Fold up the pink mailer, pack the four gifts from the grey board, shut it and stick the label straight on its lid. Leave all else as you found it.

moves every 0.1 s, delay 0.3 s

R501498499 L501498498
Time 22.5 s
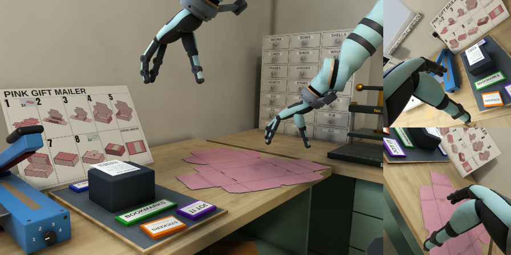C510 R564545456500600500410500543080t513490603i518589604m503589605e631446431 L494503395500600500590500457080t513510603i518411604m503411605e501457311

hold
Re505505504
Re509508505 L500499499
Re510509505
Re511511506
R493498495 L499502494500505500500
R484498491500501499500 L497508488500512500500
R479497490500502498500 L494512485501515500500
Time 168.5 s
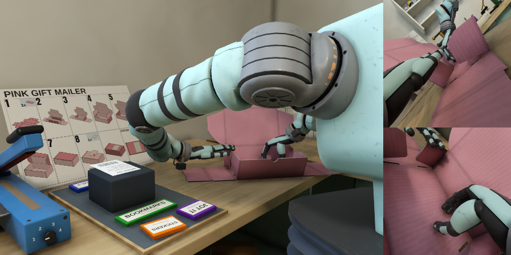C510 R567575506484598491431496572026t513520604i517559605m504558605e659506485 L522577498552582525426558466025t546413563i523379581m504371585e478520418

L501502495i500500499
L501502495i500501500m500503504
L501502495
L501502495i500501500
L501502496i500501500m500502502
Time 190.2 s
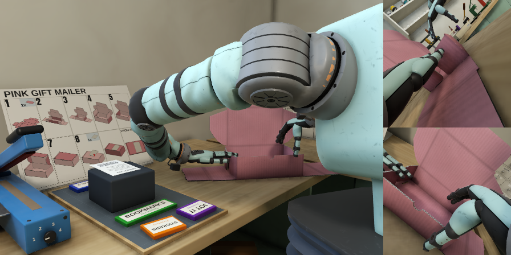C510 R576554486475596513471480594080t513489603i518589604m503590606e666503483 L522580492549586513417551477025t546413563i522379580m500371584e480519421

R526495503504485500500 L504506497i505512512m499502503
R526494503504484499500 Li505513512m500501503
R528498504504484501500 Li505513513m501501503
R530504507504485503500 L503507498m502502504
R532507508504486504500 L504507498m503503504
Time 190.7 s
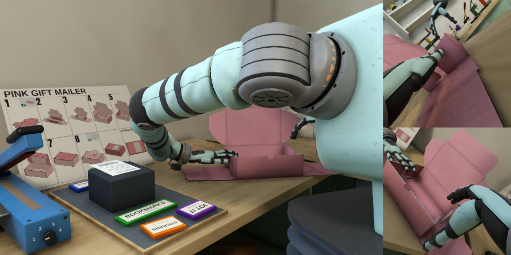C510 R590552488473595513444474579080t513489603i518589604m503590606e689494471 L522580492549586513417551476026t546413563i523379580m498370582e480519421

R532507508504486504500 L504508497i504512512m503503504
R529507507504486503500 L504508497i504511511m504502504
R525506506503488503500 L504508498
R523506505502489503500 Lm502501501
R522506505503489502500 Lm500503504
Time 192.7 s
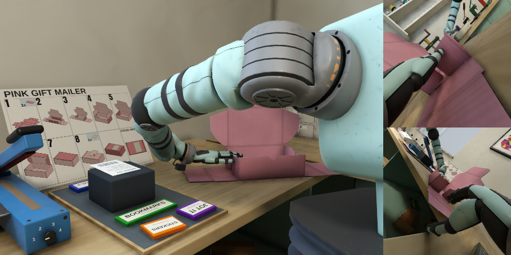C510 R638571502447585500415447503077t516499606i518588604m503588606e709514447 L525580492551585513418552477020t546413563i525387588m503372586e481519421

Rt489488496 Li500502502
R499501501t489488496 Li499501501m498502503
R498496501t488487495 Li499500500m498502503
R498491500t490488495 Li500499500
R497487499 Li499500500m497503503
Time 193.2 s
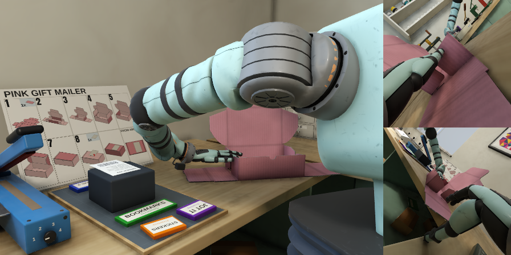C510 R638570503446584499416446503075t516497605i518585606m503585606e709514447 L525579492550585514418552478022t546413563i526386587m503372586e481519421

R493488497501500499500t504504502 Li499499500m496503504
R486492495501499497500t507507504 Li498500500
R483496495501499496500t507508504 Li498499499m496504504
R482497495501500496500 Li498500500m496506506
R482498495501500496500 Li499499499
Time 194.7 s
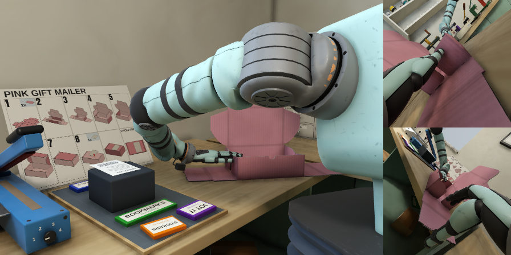C510 R626566500454589501411454501079t512493604i518585606m503585606e708509449 L525580493550586514417551478025t546413563i522379580m503372586e480519421

Rt500498500i497502499m500472492
Rt500497499i496503498m501456474 Li501501500
Rt500496499i496504498m502460461
Rm502478465 Li501501501m499501502
Li501501501
Lm499502502
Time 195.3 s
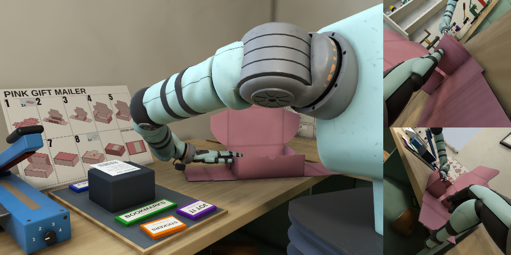C510 R626566500454589501411454501060t512491604i514585605m504544583e708509449 L525580493549586514417551478025t546413563i523379580m503372586e480519421

Rm500499497
L500502499m498504503
L500503499i501500500m498501501
L500504499i500499500m498501502
Lm498502503
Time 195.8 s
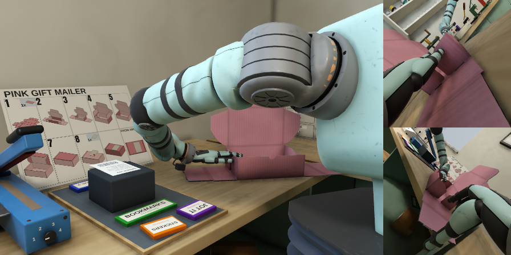C510 R626566500454589501411454501059t512489603i513585605m505537562e708509449 L525580493549586514417551477024t546413563i523379581m504372586e480519421

L500503498i500501502m498503503
Li501504505m497503503
L500504499i502505506m497502503
L500504499m497502503
Li503505505
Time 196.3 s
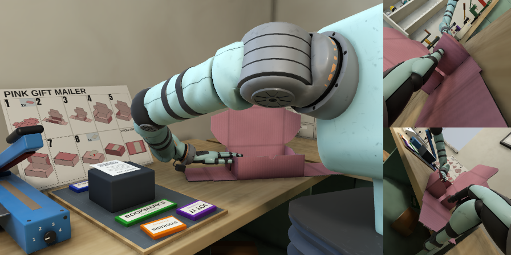C510 R626566500454589501411454501059t512489603i513585605m505536562e708509449 L525581493550586514417552477026t546413563i521377578m504371586e481520421

hold
Li503504505m496504504
Li503504505
L499504499m495504504
Li504505506
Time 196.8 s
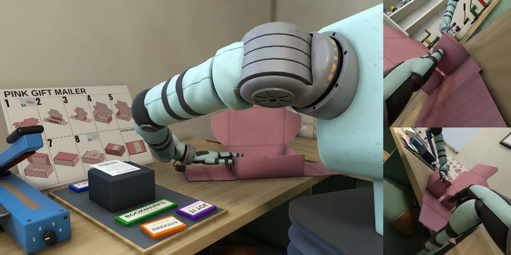C510 R626566500454589501411454501059t512489603i513585605m505536562e708509449 L525581493550585514418552478026t546413563i521379580m505370585e481520422

hold
Li504505506
Li503506506m496503503
R498500499t500503501i499497500
R496506500t500508501i499492495 Li503507506
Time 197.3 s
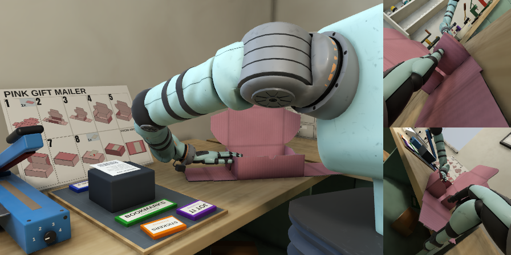C510 R626566500454589501411454501059t512489603i513585605m505536562e708509449 L525581493550585514418552477026t546413563i522378579m504371586e481520422

R494511501500501501500t501511498i500489491 Li503505505m497504504
R493513502500502502500t500512493i500492489 Li503506506m497503503
R494513501t500512487i501492488 Lm497503504
R494513501500502501500t500510488i501491493
R494513500500502502500t500511492i501490496
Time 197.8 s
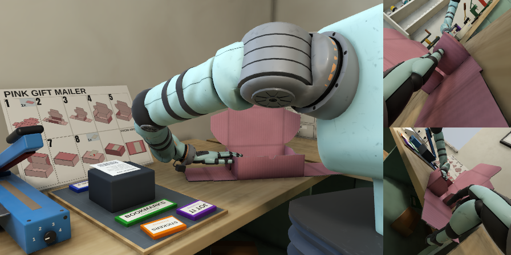C510 R624570501452588502412452502041t513501602i513573598m505536562e707514450 L525581493550585514418552477024t546413563i522380582m503372586e481520422

R495512500t501510497i500498499
R496511501501501501500t500503499i500497500
R496511501t500502500i500499500
R498509500500502501500t500502499i501494499m500500499
R498504500t500500499i500499500m500500501 L499504498
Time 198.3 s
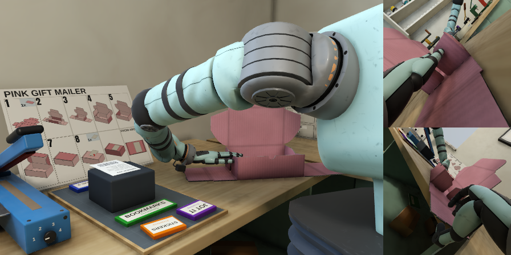C510 R622578501450586503414450504022t514515591i513564591m505536562e704521450 L525581493550585514418552477024t546413563i522381582m504371585e481520422

Rt500501499i500497499m500500501
R499499499t501506499i501494498m500500498 Li503504505m497504505
Rt500500501i500499500m500501500
Rt500500501i499503501
Ri499505502m500500501 Li504503504m496504505
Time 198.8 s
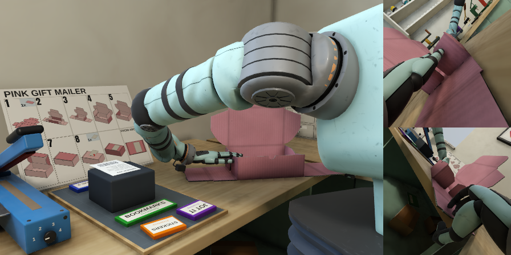C510 R621581501449586504414449506018t513517590i514559590m505536562e704524450 L525581493550585514418552477025t546413563i522381582m504371585e481520422

Lm495504504
R498499500i500501500 L499505499i504503504
R494498500 L500505499i504506506m495505505
R489497500500500501500 L500505499i504505505m494504503
R488497500 L499505499i504507508
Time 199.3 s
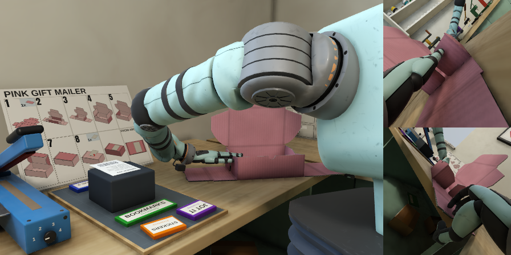C510 R621581501449586504414449506019t513517591i514562592m505537562e704524450 L525580493551585514418552478025t546413563i522378580m505371586e481520421

R490498500 L499505499i504504504m494502501
R491499499 Lm494502501
R491499499 L500505499i504503502m494502500
L500504499i504502501m494502500
Lm494502499
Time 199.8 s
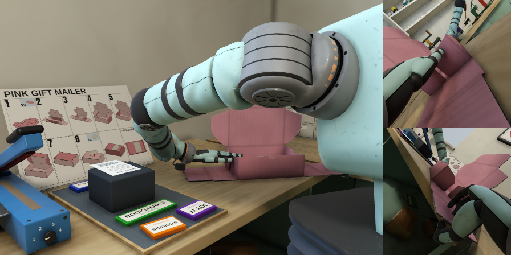C510 R616580501448585504415448506019t513517591i514562591m505537562e702525452 L525580493550585514418552478023t546413563i522381583m505373588e481519421

Lm494501498
Li503501501m494501498
Li502501502m497501498
L500502498499500501500m498500498
R499498498500500499500
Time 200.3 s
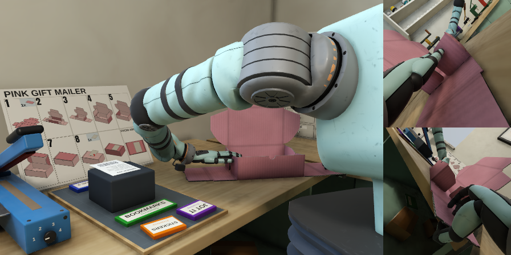C510 R614581502448585504415448506019t513517591i514562591m505537562e701525452 L525580493550586514418552477023t546413563i524381582m500373586e481519421

R498499499500500495500 L501503497i501503503m499500500
R498499499500500492500 L501504498m500500501
R498498499499500491500 L500504498i500503504m501500502
R499497500500500490500 Li500504504m502501503
R498495500501500489500
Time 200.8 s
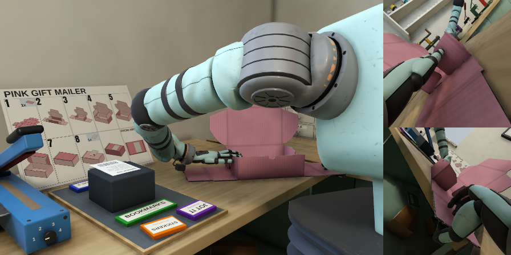C510 R614581501454589504412454506019t513517591i514562591m505537562e701522454 L525581493550586513418552477025t546413563i524379580m498372583e481520422

R498494499501500489500 L500504498i501504505m502502503
R499494499502500489500 L500504498i501504505m503502503
R499495499502500489500 L500504498
R498494499502500489500 Lm502502504
R498494499502499488500
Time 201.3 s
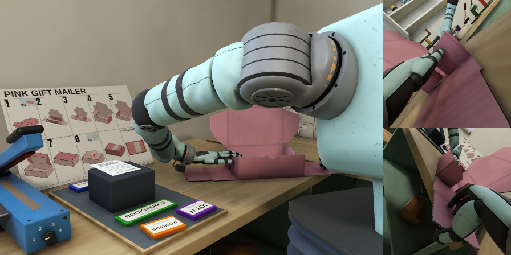C510 R614579501472596505404472506020t513517591i514562591m505537562e699510460 L525581493550585513418552477026t546413563i523378579m503371584e481520422

R499494499502499488500t501501499 Li501506507
R499494499501500489500 Lm498503504
R498494499501501489500 Li502506507
R498495499502500489500 Lm497503504
R498495499502500488500i500499501 Li502506506m496503503
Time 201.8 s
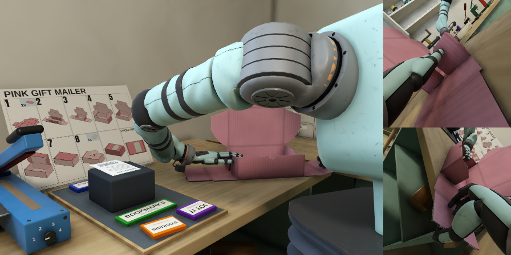C510 R614577501493599509400493504020t514517591i514562591m505537562e695500466 L525581493551585513418552477026t546413563i522378580m507371585e481520422

R497495499502500488500 Li502507507
R497495499502500489500 Lm495502503
R497495499502500489500i500499501 Li503506506m495502503
R497496499502500488500
R497496500502500490500t500501499 L500504499i503506506m495502503
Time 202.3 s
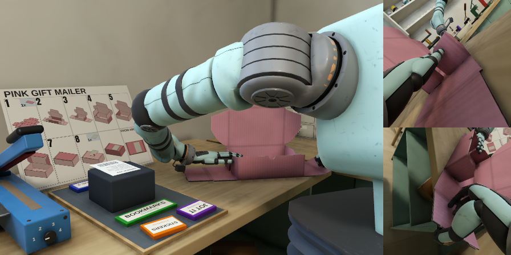C510 R614575501514598513401514505020t514517590i514562591m505537562e690495470 L525581493551585513418552477025t546413563i522380582m505371585e481520422

Li503505505m495502503
Ri500499500 Lm494503503
Li504504504
Rt499501499 Li504503504
Rt499501500 Lm496504505
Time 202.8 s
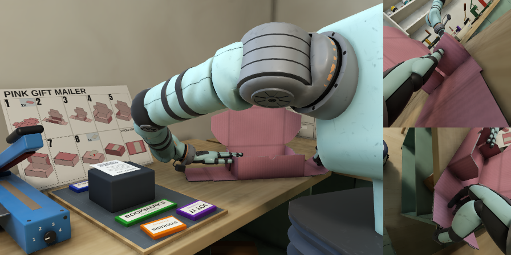C510 R613573501526595515404526505019t514517590i514562592m505537562e686494473 L525581493550585514418552477025t546413563i522381583m504369584e481520422

R500499499 Li504504504m496505505
R500499499500500499500
R498498499500500495500 Li503504504m496505506
R497497498501500490500 Lm497503504
R496496498502500488500 L499504498i503504504
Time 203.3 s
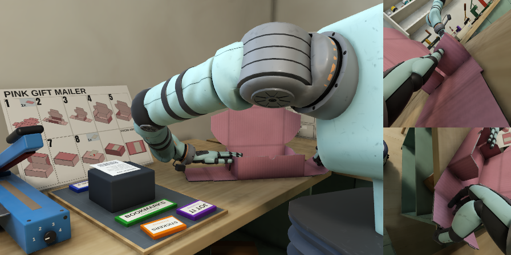C510 R613573501527595515404526505020t514517591i514562591m505537562e686494473 L525581493550585513418552477024t547413563i522380582m503372586e481520422

R495496499502500488500 Li503504504m496503504
R495496500502500489500t500502499 Li503503504m496505505
R495496500502500489500 Li503503504
R495497499502500488500 Li503503503m495505505
R496498499502500488500 Li504503503
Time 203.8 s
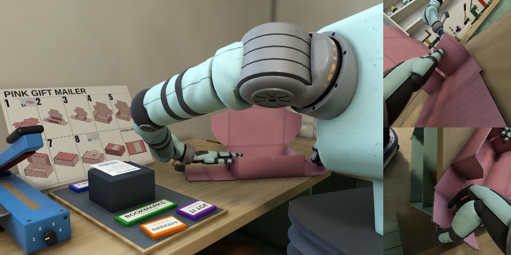C510 R612572501545588518411544506019t513517591i514561591m505537562e678492478 L525580493551585514418552478025t546413563i522380582m504370585e481520421

R496497500502500488500t500502499 L500505500i504503503
R495496500502500489500 Li504503503m494503502
R495497499502500489500i499500501 Li504503503m494503502
R494498499502500488500e472494507 L501504499m494503502
R494498499502500488500e470494507 Li503502502m494503501
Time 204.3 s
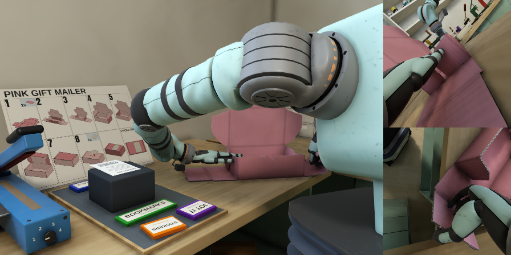C510 R611570501562575521422562508019t513517590i514561591m505537562e667490483 L525580493551585514418553478024t546413563i523380582m505372587e481520421

R494498498502500489500 Lm494503501
R494499498502500489500 Lm494502500
R494497499502500489500i500500499 Lt500499499m494502499
R496498499501500493500 Li502502502m494501498
Rt501501499 Lm495501498
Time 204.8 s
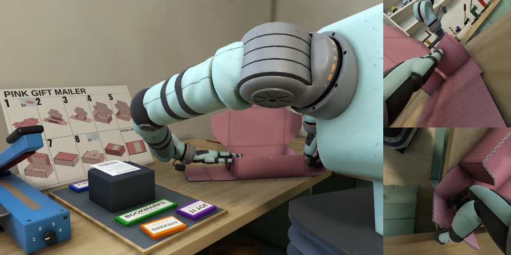C510 R609569500577559524437577511019t513517590i514561592m505537562e653488486 L525580493550585514418552478024t546413563i523380582m504372587e481519421

L501502499m498502499
R500498499 L501502498t501501501m498501499
L501503498m499500499
L501503498i501502503m499500500
L501503498t500500501m501500501
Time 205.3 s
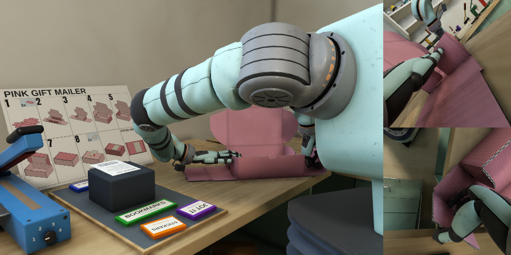C510 R608569500580554525442580512019t514518590i514561591m505537562e649487486 L525581493550586513418552477023t547412562i524379581m499373585e481519421

R499499499500500501500 L501504498t499500500
R498498499499500505500 Li501504504m502500502
R497497499498500508500 Lt498499500
R498498499498500509500 Lt495498500i501504505m502501503
R497498499498499510500t499500500 Lt496498500i501505506m503501503
R497497499498499510500 L501504498t500500499i501505506m503502503
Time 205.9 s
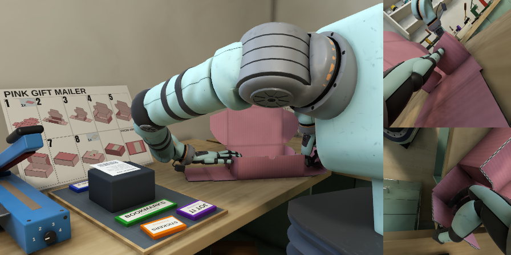C510 R607568500577559524438577511019t514518590i514561591m505537562e652487486 L525581493550585513418552477026t548413563i523378579m500371583e481520422

R498497499498500510500 Lt501500500i501506507m502502503
R498497499498500510500 Li501506507m500502503
R498498499498500510500 Lt501500500m499504505
R497498499498500510500 Li502507507m499503504
R497498499498499510500 Li502507507m498503504
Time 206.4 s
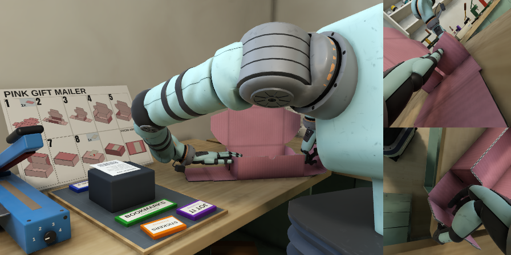C510 R606568500564574522424564507019t513517590i514561591m505537562e662489484 L525581493551585513418552477025t547413562i522378580m505371584e481520422

R497497499498499510500t500501500 Lt501501500m498503504
R497497498498500510500 Li502505506m497502503
R497497499498500510500t501501500
R497497500498500510500 Lt500500499i503505506m496502503
R497498500498499509500 Lt498499500
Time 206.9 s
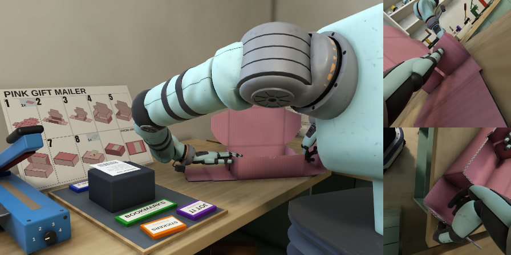C510 R604567499548585519413549504019t513517590i514561591m505537562e671492481 L525581493551585513418552477024t547413562i522381582m506371586e481520422

R498498499498499509500e510501495 Lt500499500m495503504
R498498499498500509500 L500505499t499500500m495505505
R497498499498500509500 Lt499500500i504505506m494505506
R497498499498500510500 Lt501500500i504505505
R497498498498499510500 L500505498t500499500i504505505m495502502
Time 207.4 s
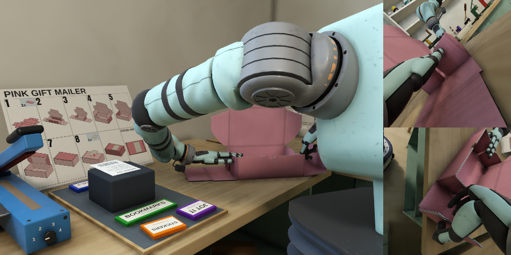C510 R602567499532593516405532502019t514517591i514561591m505537562e678493478 L525581493551585513418553477025t547413562i521380582m506370584e481520422

R496498498498499509500 L500505498m495505505
R496499499498500509500 Lt501500500m495506506
R496498500498500510500 L500506499t499500500i504505505m495502502
R496498500498500510500 L500505499i504505504m495501500
R495498500497499511500 Lt498499500m495500499
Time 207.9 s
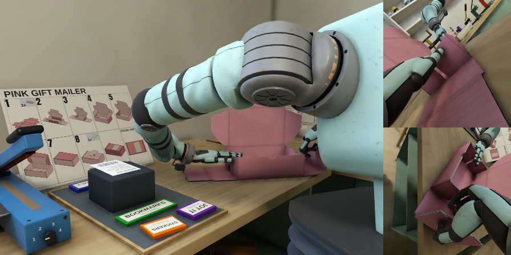C510 R600566498514598513401514500019t513517591i514561591m505537562e683496475 L525580493551585513418553477024t548413562i522380582m504372588e481519421

R495499499497499512500 L500505499t495498500i504504503m495500499
R495499499498500512500 Lt498499500i505504502m495500498
R495499499498500512500 L500504499t499500500i505503502m495500498
R495500499497499512500 Lt499500500i505503501m496500498
R494501498498499512500 Lt498500500i504503500m497500497
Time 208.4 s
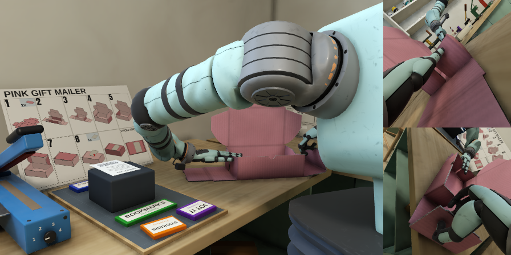C510 R597566498493599508400493499020t514516591i514561591m505537562e688500472 L525579493551585513418553477023t547413562i522381584m503373588e481519421

R494501498498500511500t501503499 Li504502499
R494501498498500510500 Li503501499
R495500497498500509500 Li502501498m499502499
R496500497498500508500t500502499 L500501497t498499500i501499498m500501500
R496502497499499508500 L500502497
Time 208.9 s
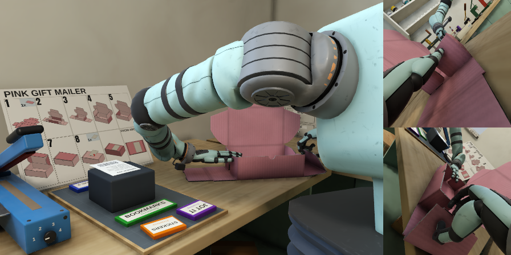C510 R594566497472596503404472499019t514517591i514561591m505537562e691508468 L525580493550586513418552477023t546413562i525383584m500372585e481519422

R496502497499500506500 L500503498i500499499
R497501499499500503500 Lt499500501m501500501
R498500499500500501500 L500503498t498500501i499500501m502500502
R499499499t500500501 Li499500501m502501502
L501504498m502501503
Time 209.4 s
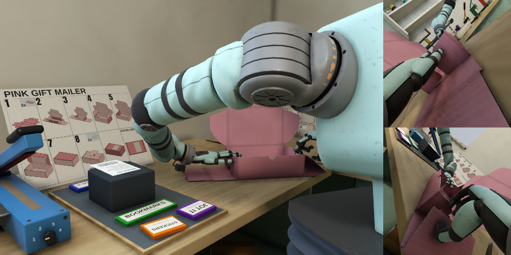C510 R592567497459591500409459500018t514519589i514561591m505537562e692516466 L525581493550586513417551477023t545412562i525381580m501372583e481520422

Rt500499501 Li500501502
Lm500502503
L500504499t500500501
Lm498502504
Rt500499500 L501505499i501502504m497503504
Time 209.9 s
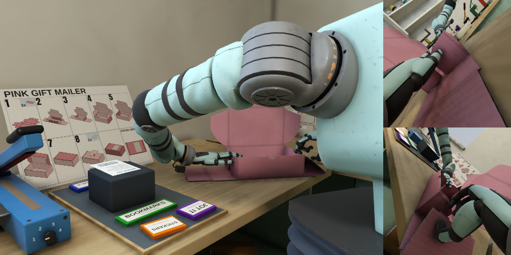C510 R591567497459591500409459500018t514518590i514561591m505537562e692516466 L525582493550586513418552477025t544412562i522379578m505370583e482520422

L500497500t503501500m496503504
L500494502499498503500t503501500i502503505m496504506
Rt500499501 L501492504499498504500i502503505m496504505
L499487503499498503500t502501500i501504505m497503504
Rt500500501 L499485503499498503500t503501499i500502503
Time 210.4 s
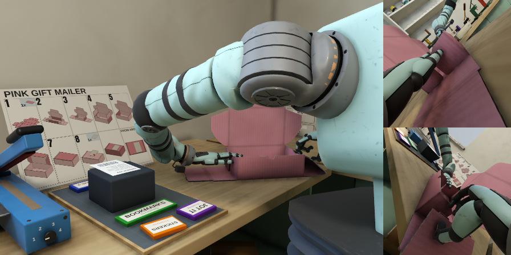C510 R591567497459591500409459500019t514517590i514561591m505537562e692516466 L525581493550586514417551477025t545412563i522378580m505371585e481519421

L499487505499498502500t500500499i499499499
L498489506499497501500m501499498
L499490506499497501500i499497496m502498497
L499489506500498502500
L499490507500498502500i500498498m501498498
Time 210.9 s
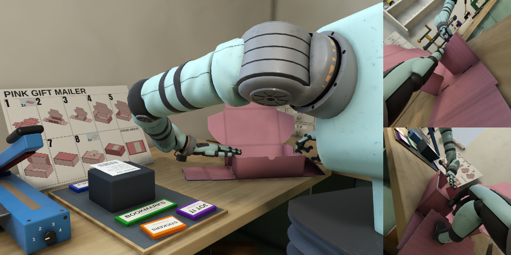C510 R591567497459591500409459500020t514517591i514561591m505537562e692516466 L524575496545588514416547473023t548413562i523381583m501374589e479514422

L499492505i500499499
Rt500501499 Li500498498
Li500498498
L500499499
hold
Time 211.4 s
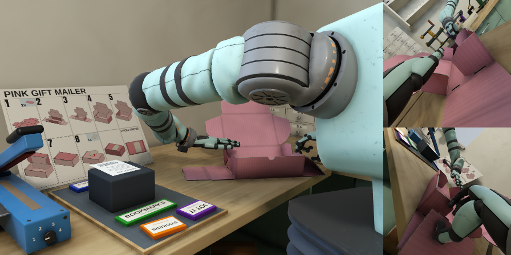C510 R591567497459591500409459500019t514517591i514561591m505537562e692516466 L523571500542590515416545470025t547413562i522380582m503371586e480511423

hold
hold
Rt499499501 Li500501500
L500498497
Li500501501
hold
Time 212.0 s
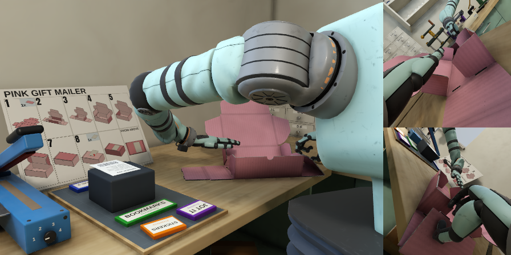C510 R591567497459591500409459500018t514518590i514561591m505537562e692516466 L523571500542589515416545470026t547413562i522378580m503371586e480511423

hold
L503491496499500503500
L506483494498499507500
Rt500499500 L507480493497500508500
L509482492497500507500
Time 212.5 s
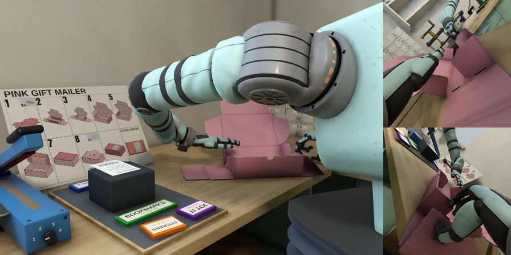C510 R591567497459591500409459500019t513517590i514561591m505537562e692516466 L524569499540590514415543469025t547413562i522379581m503371586e479509423

Rt501499500 L514489493496500510500
L518496494495501513500
Rt501500501 L520499495495501514500
L521499495495500514500
L521499494495500514500
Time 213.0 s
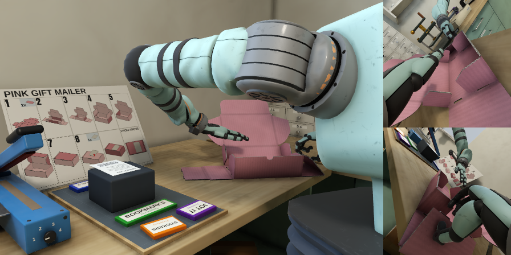C510 R591567497459591500409459500020t513517590i514561591m505537562e692516466 L530563496522597508409524467025t547413562i522379581m503371586e479495424

L519500493495500514500
L514508495496500513500
Rt501500500 L510517497496500511500
L508521498496500510500
L507520498497500510500
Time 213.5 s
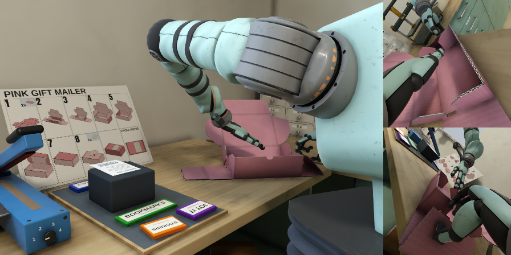C510 R591567497459591500409459500019t514517591i514561591m505537562e692516466 L540566493496600499406496466025t547413562i522379581m503371586e492482433

L505512498498500506500
L502502498500500502500
hold
hold
L499499499
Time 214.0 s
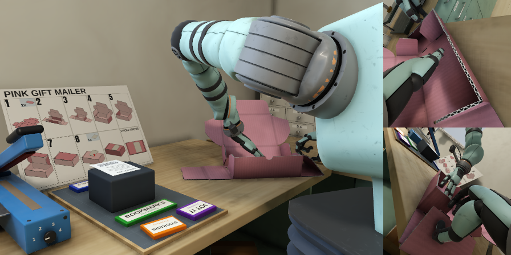C510 R591567497459591500409459500019t515517591i514561591m505537562e692516466 L543574493483598494408482466025t547413562i522379581m503371586e501482438

Rt499500500
L500500499
L500504498
L499510498
L499512499
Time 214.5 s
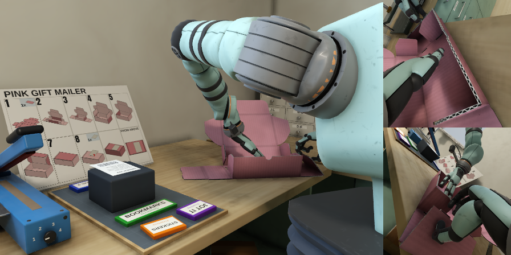C510 R591567497459591500409459500019t514517591i514561591m505537562e692516466 L542574493483598494408482466025t547413562i522379581m503371586e501482438

L500512499
hold
L500504499m500503504
Rt501500499 Lm501505507
L501503499m500504506
